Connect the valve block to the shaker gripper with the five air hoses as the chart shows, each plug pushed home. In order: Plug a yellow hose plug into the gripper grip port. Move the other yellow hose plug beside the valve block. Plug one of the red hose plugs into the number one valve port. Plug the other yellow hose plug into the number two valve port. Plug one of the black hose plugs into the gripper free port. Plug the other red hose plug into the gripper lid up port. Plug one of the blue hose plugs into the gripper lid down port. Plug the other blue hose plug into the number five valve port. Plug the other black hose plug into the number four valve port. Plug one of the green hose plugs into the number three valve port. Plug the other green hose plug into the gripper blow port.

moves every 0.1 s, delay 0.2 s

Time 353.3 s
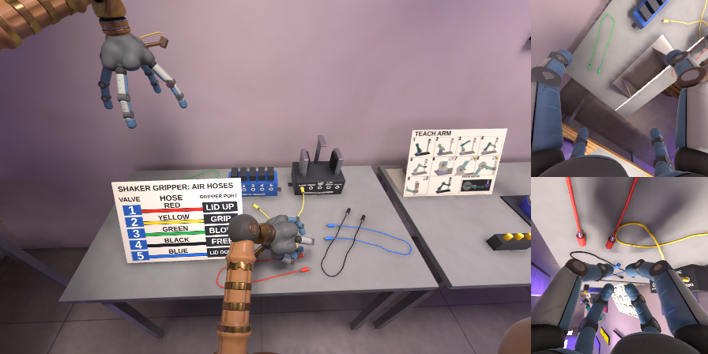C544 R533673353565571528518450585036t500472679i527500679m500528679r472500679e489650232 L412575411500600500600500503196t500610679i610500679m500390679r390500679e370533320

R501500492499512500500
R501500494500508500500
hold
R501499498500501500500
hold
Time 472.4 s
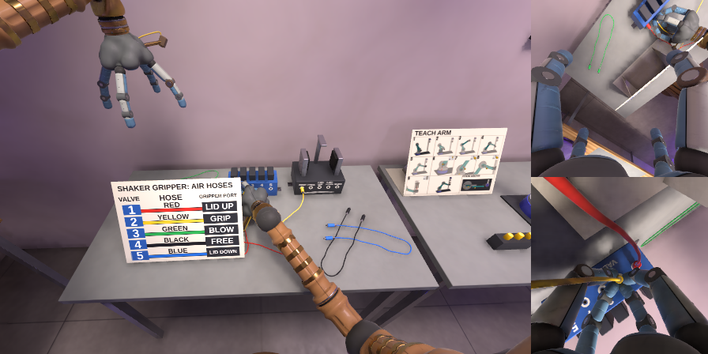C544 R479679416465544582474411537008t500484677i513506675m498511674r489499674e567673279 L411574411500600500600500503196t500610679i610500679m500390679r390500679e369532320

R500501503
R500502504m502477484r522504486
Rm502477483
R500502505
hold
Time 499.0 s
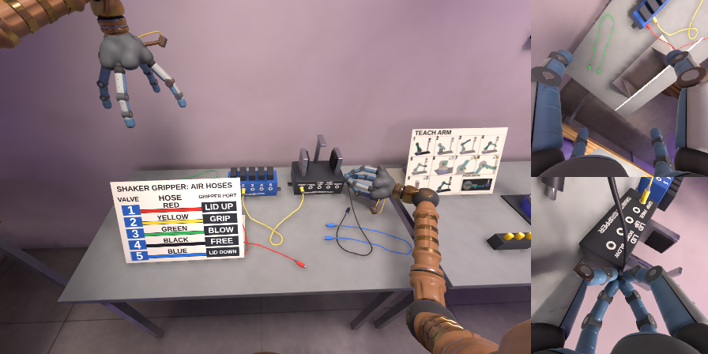C544 R594669428427524564501407537008t500483678i517505677m501510674r490498674e605660287 L411574411500600500600500503196t500610679i610500679m500390679r390500679e368532319

R496495498501501489500t500509495i487495493m499493496r507501496
R496496499501501489500t500510494i485495491m499492495r509501495
R496496499500501490500t500505497i491494495m499498499r502502499
R497497499500501494500t500506496i489494494m499496497r504502498
hold
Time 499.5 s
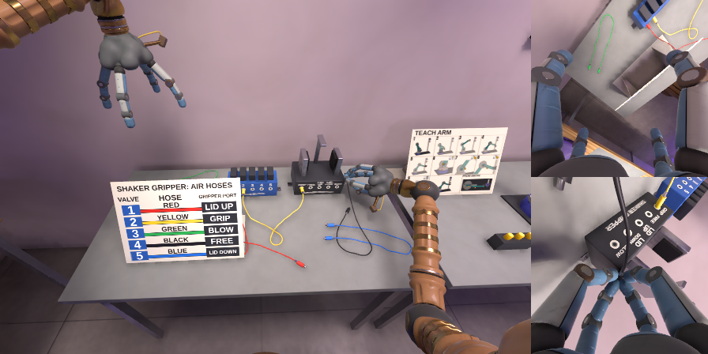C544 R593667428436538567482408536006t500484677i516506677m501509674r490498673e604662285 L411574411500600500600500503196t500610679i610500679m500390679r390500679e368532320

Rm499496498r504502498
Rt500507497
hold
R502499499
R503499500t500505497i492494496m499499499r501502499
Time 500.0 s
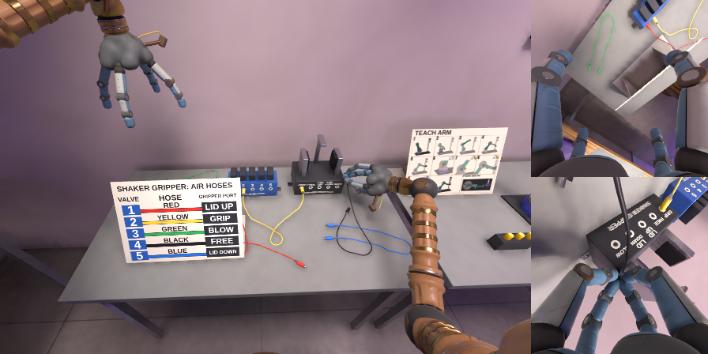C544 R593667428439542567478410536007t500483677i517506677m501510674r490498674e603662284 L411574411500600500600500503196t500610679i610500679m500390679r390500679e368532319

R503500500t500503498i494494497m499501500r499502500
R502501499
hold
R499500499r501501500
hold
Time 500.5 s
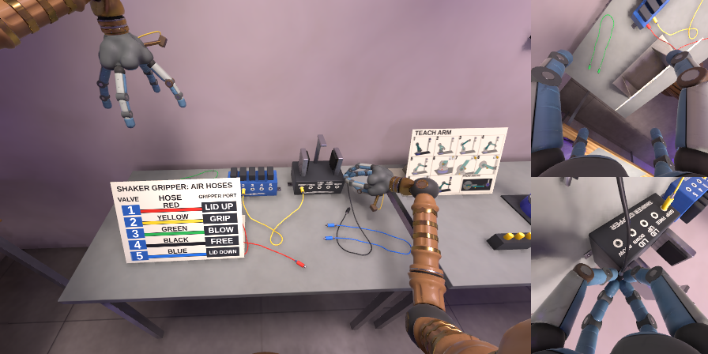C544 R594667428439542567478409536009t500482678i517505677m500511674r488499674e604662284 L411574411500600500600500503196t500610679i610500679m500390679r390500679e368532319

R498501499
hold
Rt500505498i493495497m500498499r502501499
Rt500506497i491494496m500496498r504501498
Rt500508496i489494494m500494497r506501497
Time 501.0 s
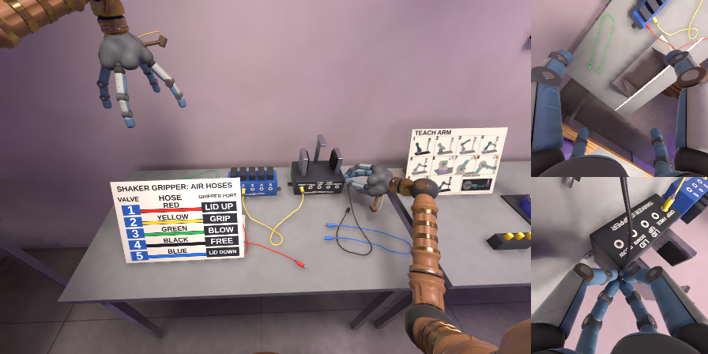C544 R594668428439542567478409536010t500483677i517506677m500512675r488499675e604662284 L411574411500600500600500503196t500610679i610500679m500390679r390500679e368532320

Ri488494493m500493496r506501496
Rt500507497i490494495m500496498r504501498
Rt500505497i492494496m500498499r501501499
R498499500t500503498i494494497m499500500r499502500
Ri496494498m500501501r498502501
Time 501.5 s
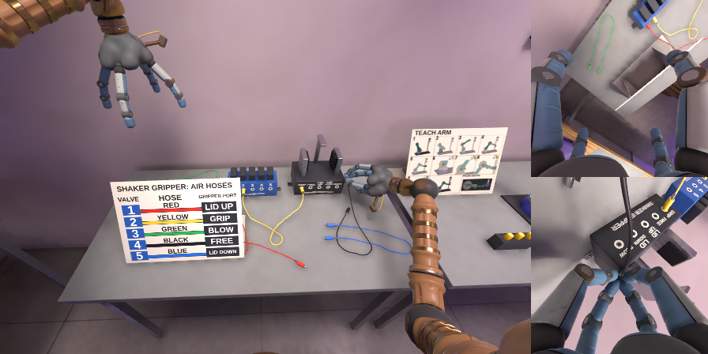C544 R594668428439542567478409536007t500483677i516506677m500510674r490498674e604662284 L411574411500600500600500503196t500610679i610500679m500390679r390500679e368532320

R498500500t500502499m500502501r498501501
Ri497494499m500502501r498501501
R498500500t500502499i498494499m500502501r498501501
Rt500501499
hold
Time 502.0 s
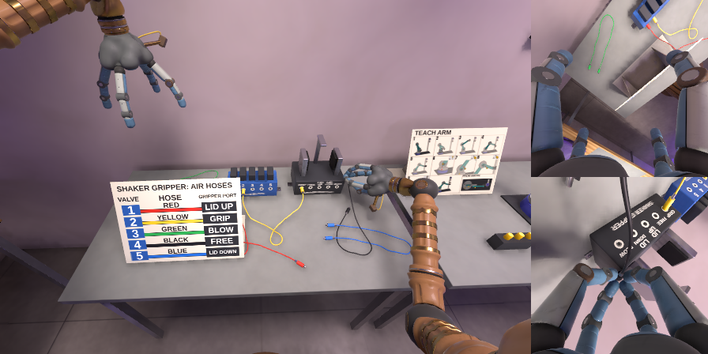C544 R594668428439542567478409536011t500482678i516506677m500513675r487499675e604662285 L411574411500600500600500503196t500610679i610500679m500390679r390500679e368532320

Rm500501501r499500501
Ri499495500
R497500500
Rt500502500
R498501500
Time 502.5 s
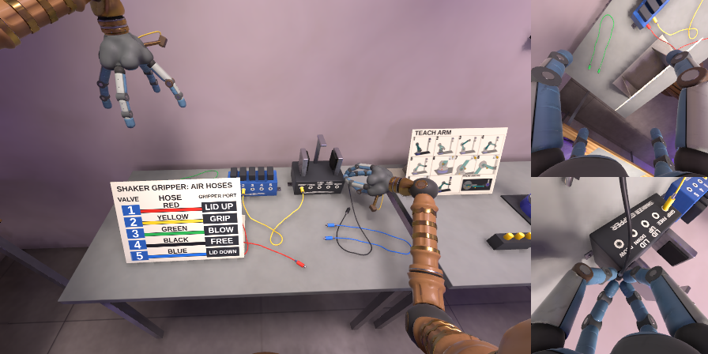C544 R594668429439542567478409536014t500481678i516505677m500515677r485500677e604662285 L411574411500600500600500503196t500610679i610500679m500390679r390500679e368532320

Rm500501500
R497500500
R497500499
hold
hold
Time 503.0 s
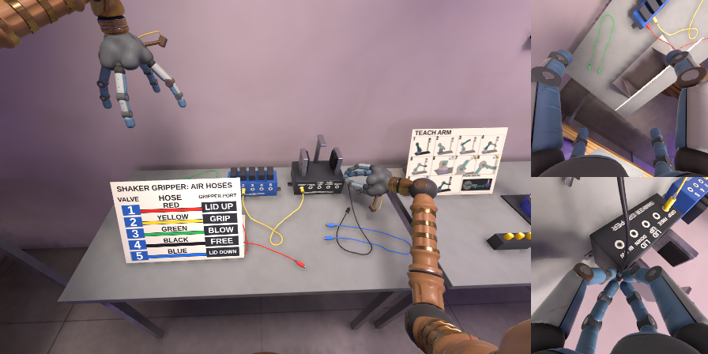C544 R593669429439542567478410536016t500480679i516504677m500515677r485500677e603662285 L411574411500600500600500503196t500610679i610500679m500390679r390500679e368532319

Rt500505497i498496499m500498499r502500499
Rt500511494i490496494m500490494r509500494
Rt500517491i481496489m500482489r518500489
Rt500518490i479496487m500482488r519500488
Rt500516490
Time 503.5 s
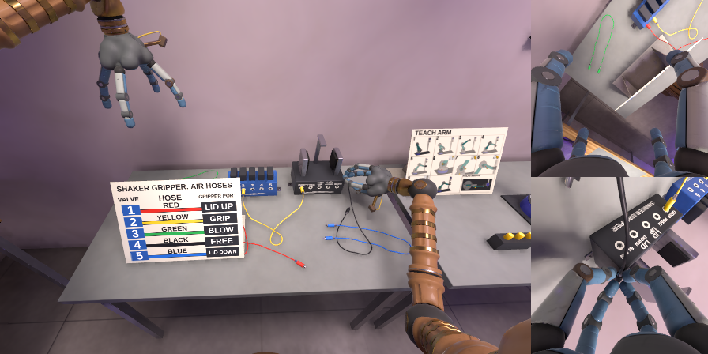C544 R593669429439542567478410536013t500481678i516504676m500513675r486500676e603662285 L411574411500600500600500503196t500610679i610500679m500390679r390500679e368532319

Ri481493488
Rm501486491r516502490
hold
hold
hold
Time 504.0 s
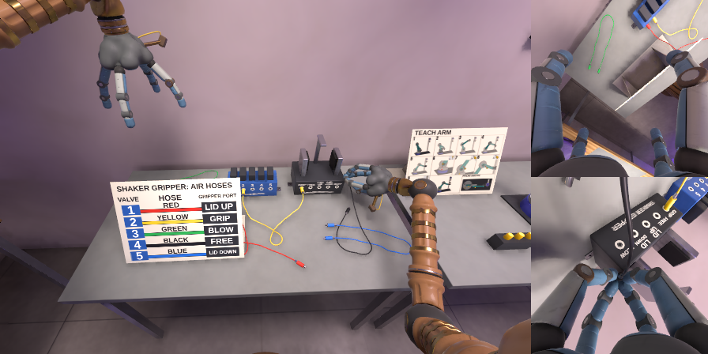C544 R593669429439542567478409536007t500483678i514506676m499509673r488499675e603662285 L411574411500600500600500503196t500610679i610500679m500390679r390500679e368532319

R501496497i481491488r516501489
R505494493
R508495483t500513492i484491490m501489493r513502492
R507498472t500510494i488491493m500494496r508502495
R503499469t500511494i487491493m500492496r509502495
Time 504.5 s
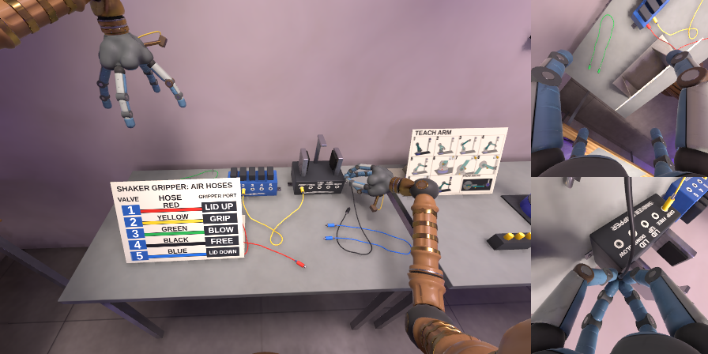C544 R595667427439542567478410536006t500483678i514506676m500509673r490498674e603663282 L411574411500600500600500503196t500610679i610500679m500390679r390500679e368532319

R497499470500500499500t500513493i484491491m500490494r511502493
R488500479501501497500t500515491i481492488m500488492r514503491
R479502489501502496500t500516490i480492487m500487491r515503490
R472506496501502495500
R468508499502502494500t500511494i487491492m500494496r508503495
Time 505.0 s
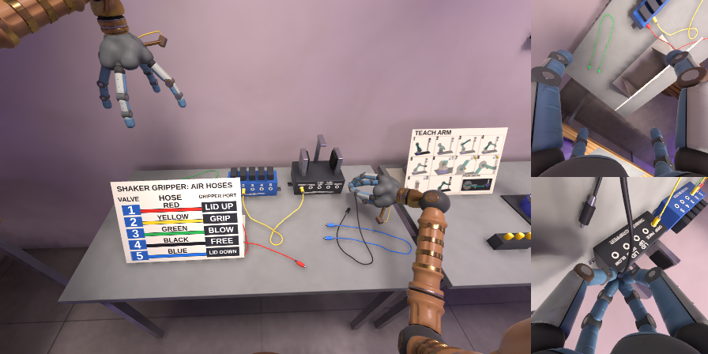C544 R594667414441543568477410536007t500482678i514505676m500508673r490497674e596669274 L411574411500600500600500503196t500610679i610500679m500390679r390500679e368532320

R467507499502502494500
R468505499502503495500i486491492m500493496r509503495
R470504498502503495500i487491493m500494497r508503496
R470503497502502495500
R470504496502502496500i487491492m500494496
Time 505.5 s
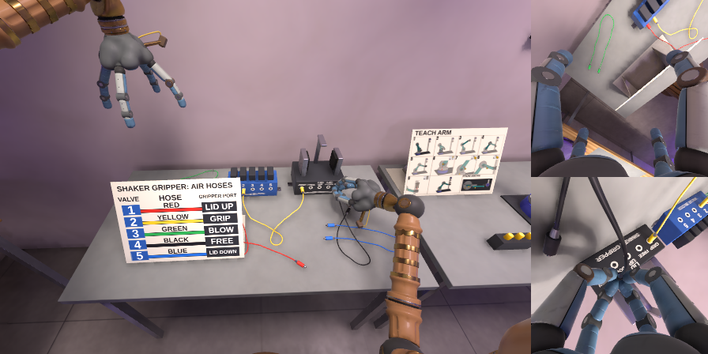C544 R577671413449547572469412535007t500482678i515505676m500508673r490497674e584673268 L411574411500600500600500503196t500610679i610500679m500390679r390500679e369532320

R470506496501502496500
R471508498501502496500
R475508500502502496500
R480509501
R487508501
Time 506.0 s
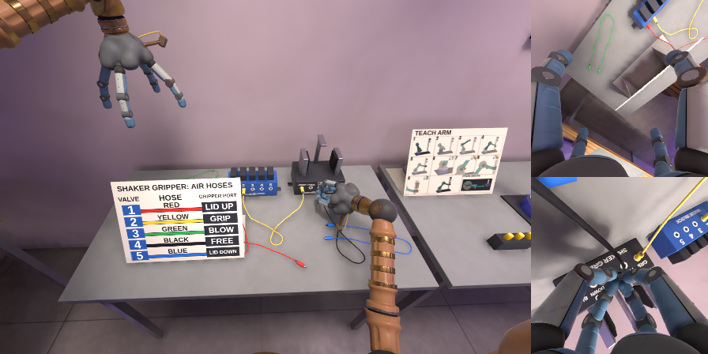C544 R559675412456549575462414534007t500482678i515505676m500508673r490497674e572677262 L411574411500600500600500503196t500610679i610500679m500390679r390500679e369532320

R494505500500501500500
R499501499
R501500499500500500500
hold
hold
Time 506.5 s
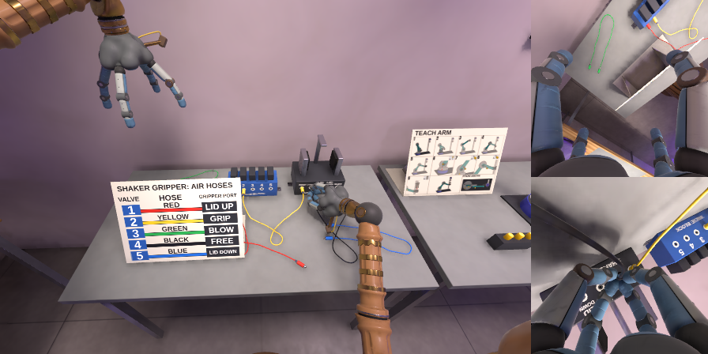C544 R554678413458549576461414534007t500482678i515505676m500508673r490497674e570677261 L411574411500600500600500503196t500610679i610500679m500390679r390500679e369532320

R501500501
R501500503500501500500
R502500503
R502500503500501500500
R501500503
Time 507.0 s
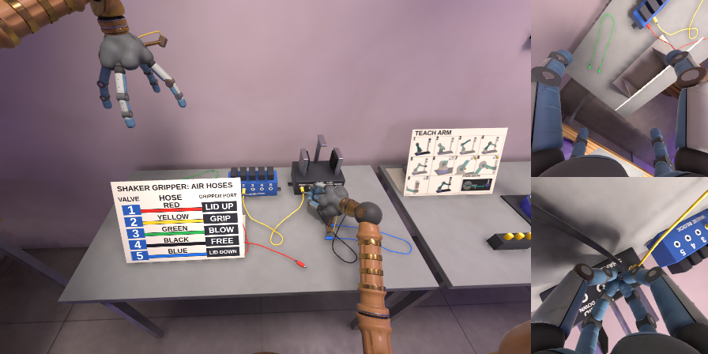C544 R554679414459549577461414534007t500482678i515505676m500508673r490497674e570677262 L411574411500600500600500503196t500610679i610500679m500390679r390500679e369532320

R500500503
R500500503
R500499502
R501499502
R501499502
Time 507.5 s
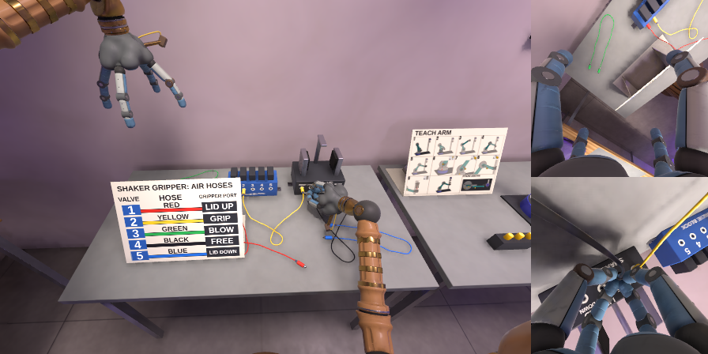C544 R555679416459549577461414534007t500482678i515505676m500508673r490497674e572676263 L411574411500600500600500503196t500610679i610500679m500390679r390500679e369532320

R501499502
R501500503500501500500
R501499499500500500500t500513493i484491491m500491495r510503494
R501500498t500514492i481491489m499489493r512503492
hold
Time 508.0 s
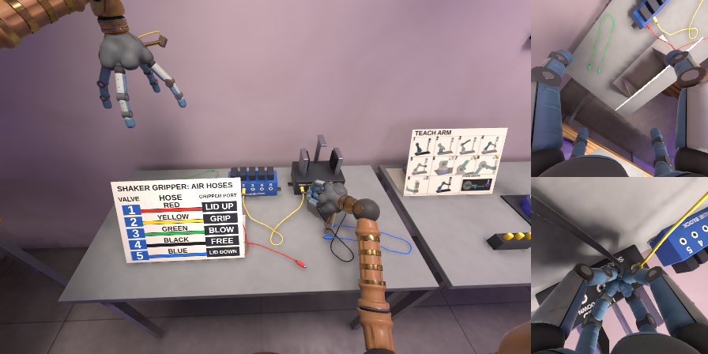C544 R555679418459549577461414534007t500482678i515505676m501509673r491497674e573676264 L411574411500600500600500503196t500610679i610500679m500390679r390500679e369532320

hold
hold
hold
Rt500515491i481491488m499488492r512503491
R500500499500501500500t500520487i473491482m499481487r519503486
R500500500t500521486i472491480m499480485r520503484
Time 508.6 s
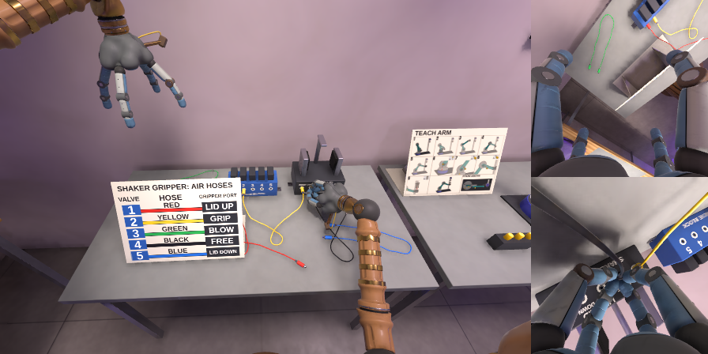C544 R555679417459549577461414534007t500482678i515505676m501508673r491497673e572676264 L411574411500600500600500503196t500610679i610500679m500390679r390500679e369532320

R500499501r520503485
R501499501
R501499501
R500498502
hold
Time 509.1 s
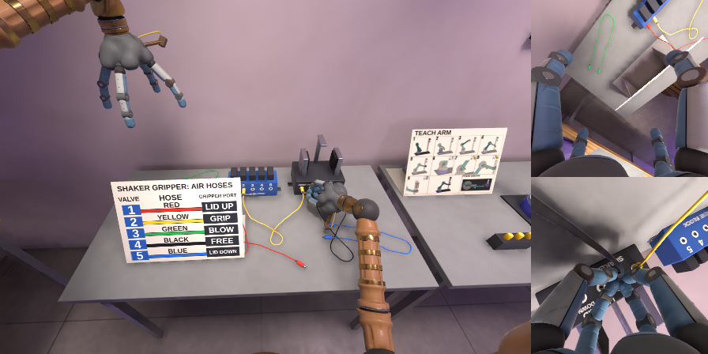C544 R555679418460549577461414534006t500483678i514505676m501508672r492496673e572676264 L411574411500600500600500503196t500610679i610500679m500390679r390500679e369532320

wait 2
R500499501
R500499502
R500500503
R500500503
R500500504
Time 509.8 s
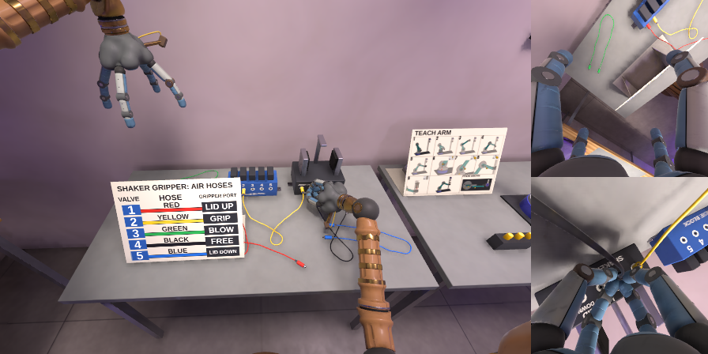C544 R555678418460549577461414535006t500483678i514505676m500508672r492496673e573676265 L411574411500600500600500503196t500610679i610500679m500390679r390500679e369532320

R500500505
R501501505
hold
hold
hold
